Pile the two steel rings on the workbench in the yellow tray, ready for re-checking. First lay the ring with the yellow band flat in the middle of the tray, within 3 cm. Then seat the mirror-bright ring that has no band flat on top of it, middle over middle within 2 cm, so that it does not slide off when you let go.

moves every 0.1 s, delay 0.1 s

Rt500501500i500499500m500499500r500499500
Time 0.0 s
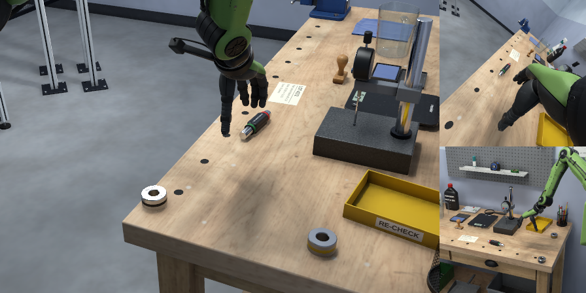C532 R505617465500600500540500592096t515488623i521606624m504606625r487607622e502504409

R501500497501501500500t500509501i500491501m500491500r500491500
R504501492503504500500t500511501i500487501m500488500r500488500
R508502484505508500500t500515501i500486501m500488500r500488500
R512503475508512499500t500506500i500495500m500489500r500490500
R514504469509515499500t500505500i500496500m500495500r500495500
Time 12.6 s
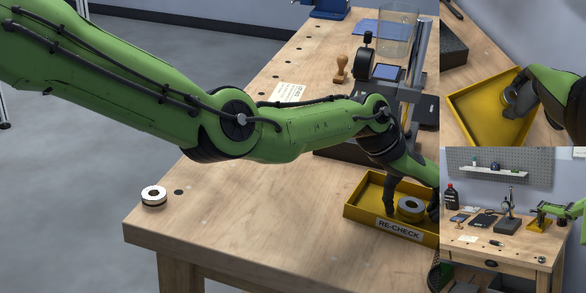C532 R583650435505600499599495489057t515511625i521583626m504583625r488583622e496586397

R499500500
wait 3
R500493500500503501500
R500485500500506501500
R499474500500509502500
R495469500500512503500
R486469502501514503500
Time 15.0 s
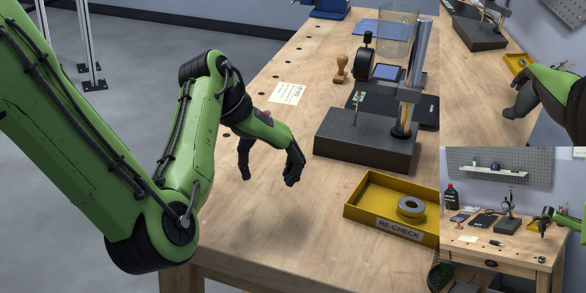C532 R514634441500600499599500510057t515511625i521583626m504583625r488583622e474608367

R462501505500480501500
R462500505500480501500
R462500505500480500500
R462501505501480500500
R461502504500480501500
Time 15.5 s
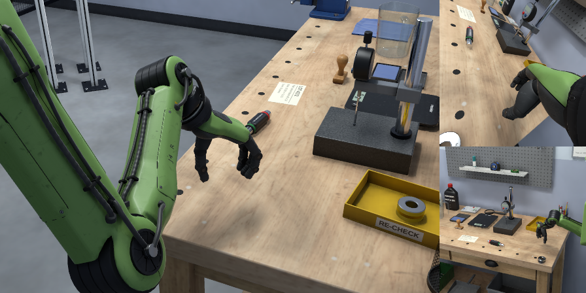C532 R495634443500600499589500545057t515511625i521583626m504583625r488583622e463613362

R460502504500480501500
R460504505500480501500
R461507505500481500500
R464509504500482500500
R469510504500485500500
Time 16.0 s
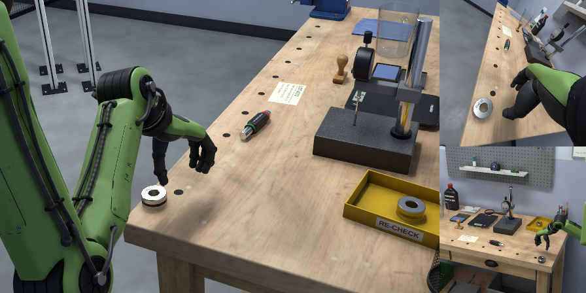C532 R475636444500600500568500573057t515511625i521583626m504583625r488583622e446618359

R478509503500489500500
R485506502500494501500
R492503501500497501500
R497501501
hold
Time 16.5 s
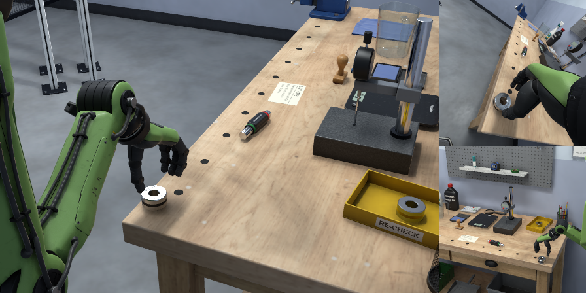C532 R467639445500600499557500582057t515511625i521583626m504583625r488583622e437619359

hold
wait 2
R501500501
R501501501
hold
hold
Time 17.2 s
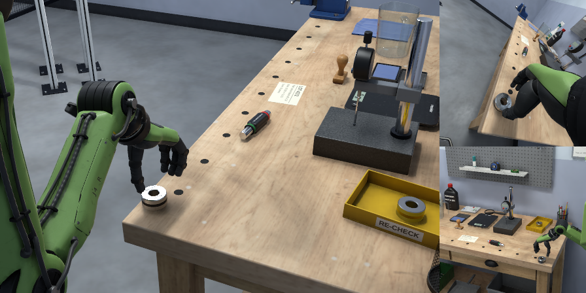C532 R467640446500600499557501582057t515511625i521583626m504583625r488583622e437619359

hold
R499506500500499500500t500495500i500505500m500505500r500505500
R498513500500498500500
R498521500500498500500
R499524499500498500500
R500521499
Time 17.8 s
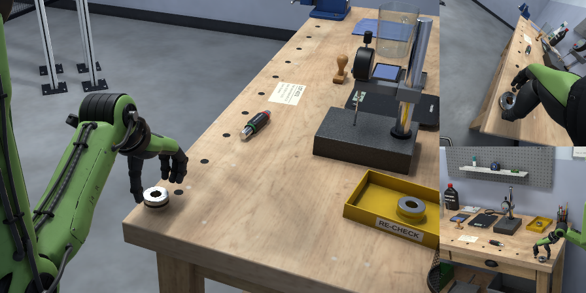C532 R466647445500600499555501584066t515506625i521587626m504588625r488588622e435619357

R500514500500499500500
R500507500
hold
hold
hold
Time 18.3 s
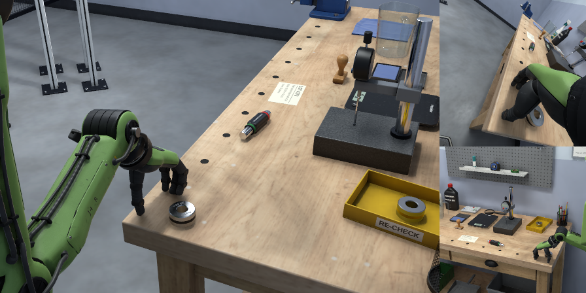C532 R466651445500600499554501584067t515506625i521587626m504588625r488588622e434618355

hold
R500493500
R501486500500501500500
R503475497500504500500
R507469493500507500500
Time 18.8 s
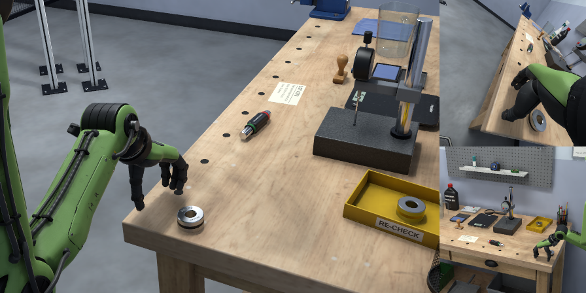C532 R467647445500600499555501584067t515506625i521587626m504588625r488588622e435618356

R515477485500511500500
R523490479500514500500
R526499475500516500500
R525500476500516500500
R521500480500514500500
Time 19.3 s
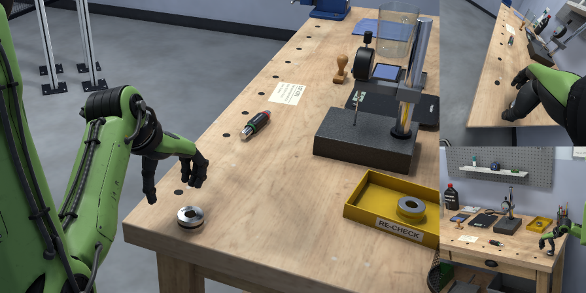C532 R478640435500600500574500567067t515506625i521587626m504588625r488588622e452612347

R517499485500511500500
R512500489500508500500
R508500493500505500500
R504500497
hold
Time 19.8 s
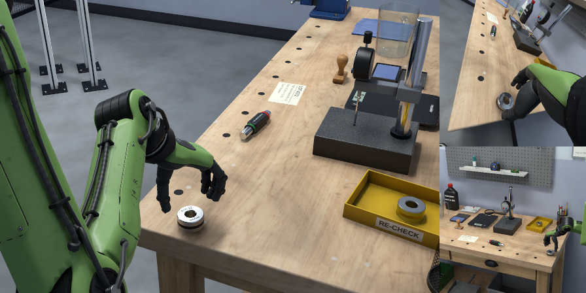C532 R483640430500600500582500557067t515506625i521587626m504588625r488588622e460607342

hold
R501506500499499500500
R502513500500498500500
R502521500500495500500
R501524500500494500500
R501521500500495500500
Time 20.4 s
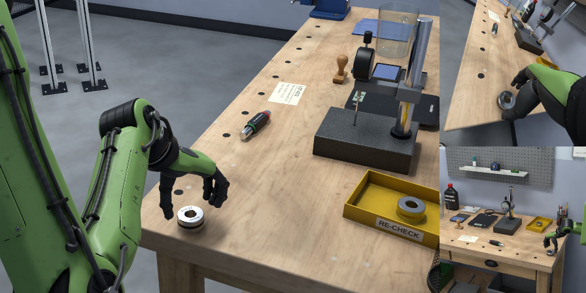C532 R484646430500600499580500560067t515506625i521587626m504588625r488588622e458607341

R500513500500497500500
R500506500500498500500
R500502500
hold
hold
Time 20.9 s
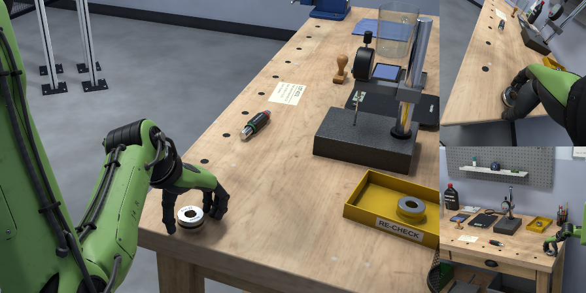C532 R484651430500600500577500564067t515506625i521587626m504588625r488588622e457607340

Rt500504500i500498500m500496500r500496500
Rt500505500i500497500m500495500r500495500
Rm500495500
Rt500504500i500497500m500495500r500495500
Rt500504500i500497500m500495500r500495500
Rt500504500i500496500m500495500r500495500
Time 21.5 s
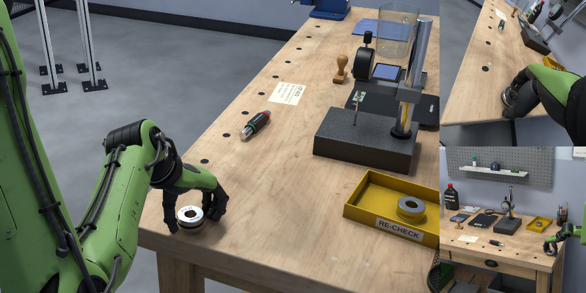C532 R484651430500600499577500564056t515511625i521584626m504581625r488582622e457607340

Rt500504500i500496500m500495500r500495500
Rt500504500i500496500m500495500r500495500
Rt500504500i500495500m500495500r500495500
Rt500504500i500494500m500495500r500495500
Rt500499500i500494500m500500499r500495500
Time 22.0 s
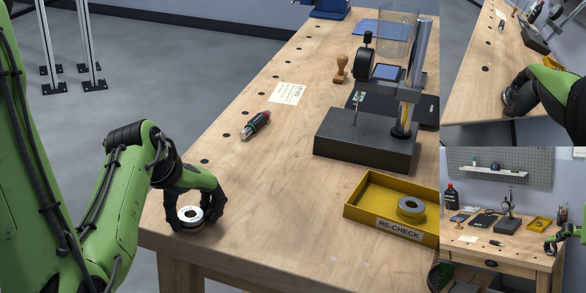C532 R484651430500600500577500564045t515516625i521577626m504575626r488574622e457607340

Rt500504499i500497499m500498499r500496500
Rt501514498i500493499m500496499
Rt502524495i499489497m500493498
Rt502526494i499487497m501493498
Rt502525494i499485497m501491498r500499500
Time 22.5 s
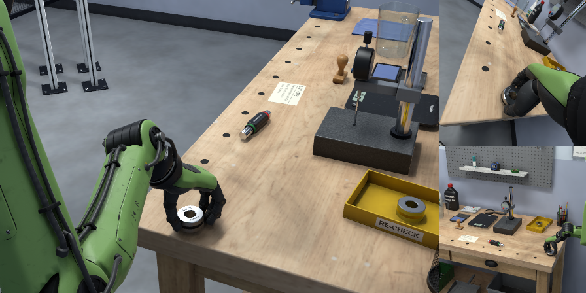C532 R484651430500600499577500564041t515518624i521576625m503573625r488569622e457607340

hold
Rr500499500
Rt501522495i500486497m500492498
Rt501517497i500489498m500493498
R499499500
R499493500500502500500
R500484500500504500500
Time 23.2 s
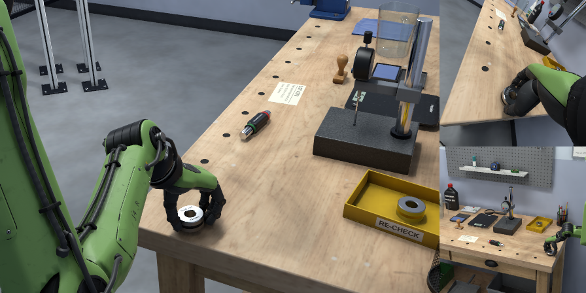C532 R484650430500600499578501563041t515518624i522575625m503573625r488568622e457607340

R503471501500509500500t501520496i499487498m501493498
R506463501500514500500t501519496i499488498
R513467501500517500500t501521495i499487497
R520477501500519500500t502524494i499485497m501492498
R526487501500520500500t502525494
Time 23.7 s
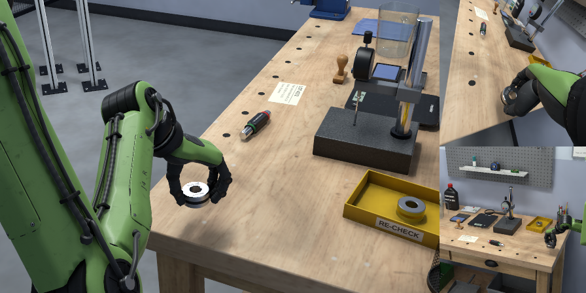C532 R489636430500600500591500542040t515519624i522575625m504573625r488568622e465607347

R529494502500520500500
R531498501500520500500
R531499501500520500500
R531498501500520500500
R531498501500520500500
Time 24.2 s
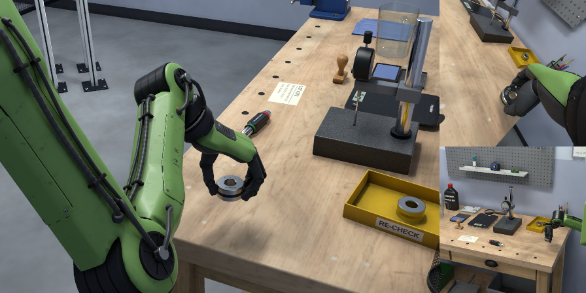C532 R505635431499600500600501507040t515519624i522576626m504573625r488568622e473607357

R532498501500520500500
R533499501500520500500
R534498501500519499500
R536498501500519499500
R541498501500520500500
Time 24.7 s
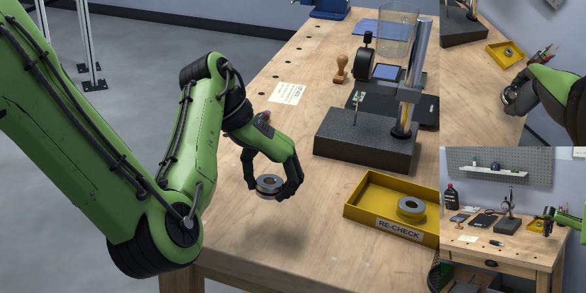C532 R522635432500600500596500472040t515519624i522576626m504573625r488568622e480604369

R546498502500520500500
R552498502500516499500
R556498502500511499500
R558498502
R559497502500499499500
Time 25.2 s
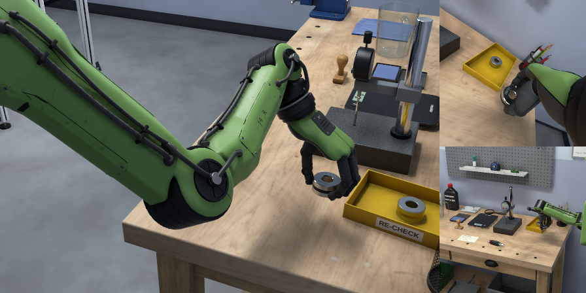C532 R549635434499600500586501449040t515519624i522576626m504573625r488568622e489597384

R558497502500493499500
R557497502500489499500
R553498502500487499500
R548499502500486499500
R535506502500486499500
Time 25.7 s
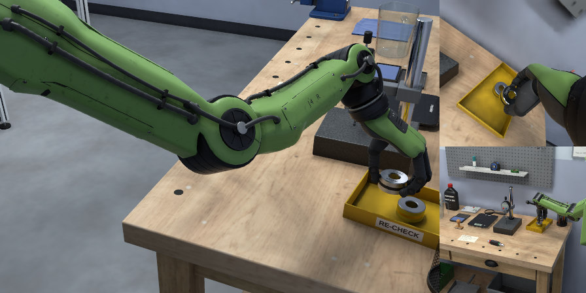C532 R577635436498600500593502464040t515519624i522576626m504573625r488568622e497585396

R522513501500488498500
R510516501500491498500
R504514500
R500508501501497499500
hold
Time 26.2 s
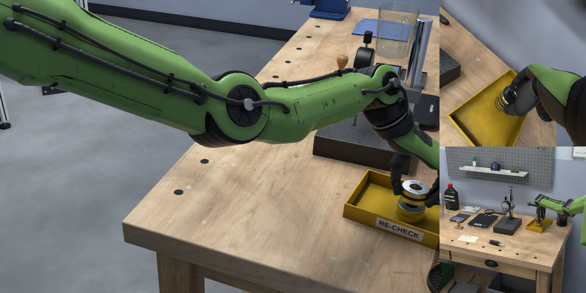C532 R584642436499600500597501476040t515519624i522576626m504573625r488568622e498582400

Rt503524494i498484497m500491497
hold
R500498499500500500500
hold
R500499499
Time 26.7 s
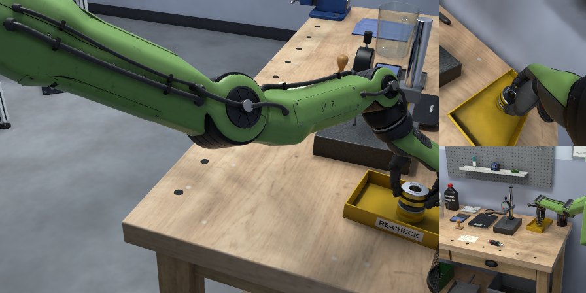C532 R584642436499600500597500477040t516519624i521576626m503572625r488568622e498582400

R499501498
R499503497
R500504497
R500505498
R500504500
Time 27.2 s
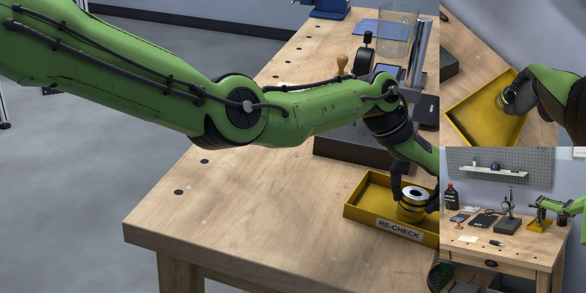C532 R584644435500600500597500477040t516519624i521576626m503572625r488568622e498582400

R499499500
Rt500524494
R500499500
hold
hold
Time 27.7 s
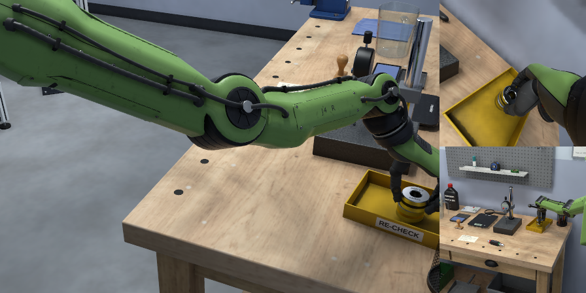C532 R584644435500600500597500477040t515519624i521576626m503572625r488568622e498582400

hold
Rt501522495i500484497m501492498
R500500500t500511498i500492499m501496499
Rt500499500i499500500m500501500
Rt500498500i499502500m500502500r500502500
Rt500498500i500503500m500503500r500504500
Rt500497500i500504500m500504500r500505500
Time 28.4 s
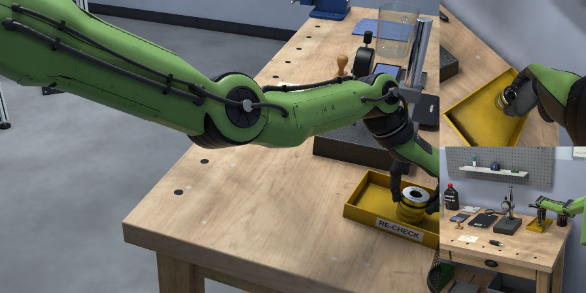C532 R584644435500600500597500477045t515516624i520578626m503575625r488570622e498582400

Rt500492500i500508500m500509500r500513500
Ri500505500m500508500r500513500
Rt500495500m500506500
hold
hold
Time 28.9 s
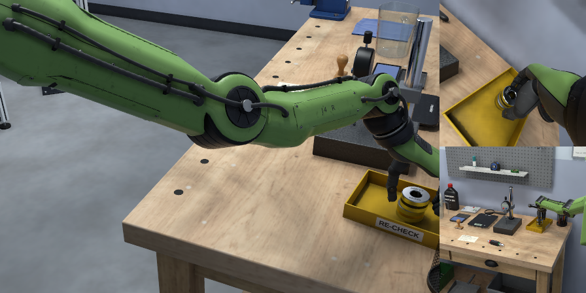C532 R584644435500600500597500477060t515509624i521584626m503584625r488584622e498582400

R500496500500501500500
R500489500500502500500
R499478500500505500500m501500500
R497468500500507500500
R493462498500511500500
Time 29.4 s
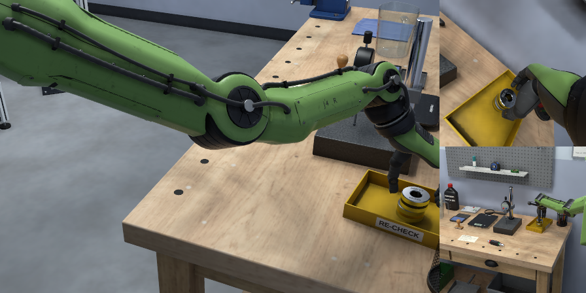C532 R584638435500600500596500472060t515509624i521584626m504584625r488584622e498582399

R487461495500514500500
R483466493500514500500
R481474493500513500500
R484482494500510500500
R489489495500507501500
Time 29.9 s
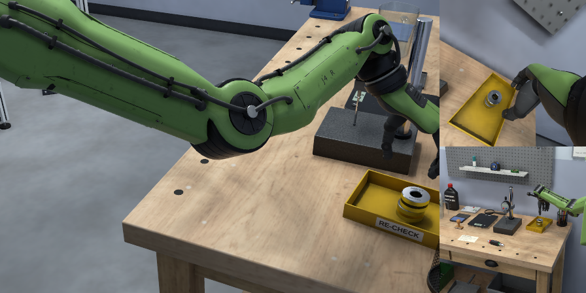C532 R576620432501600500587499450060t515509624i521584626m504584625r488584622e500582393

R494495497500504501500
hold
R499500500
hold
hold
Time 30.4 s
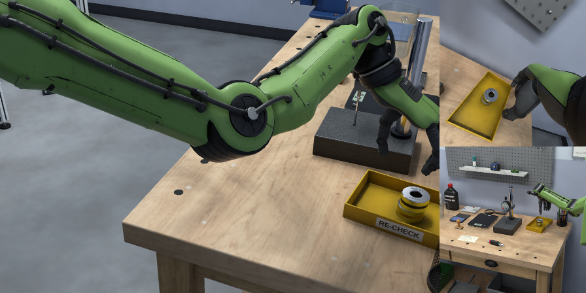C532 R574619431500600500585500447060t515509624i521584626m504584625r488584622e500582393

R500500500500500500500
hold
hold
hold
hold
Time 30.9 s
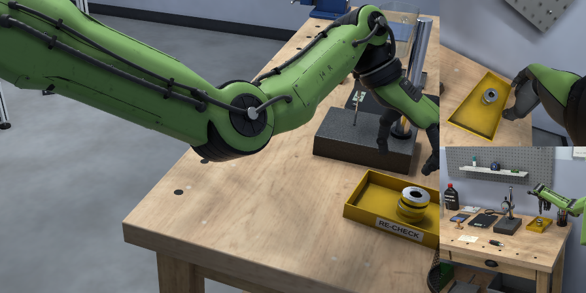C532 R574619431500600500585500447060t515509624i521584626m504584625r488584622e500582393

done
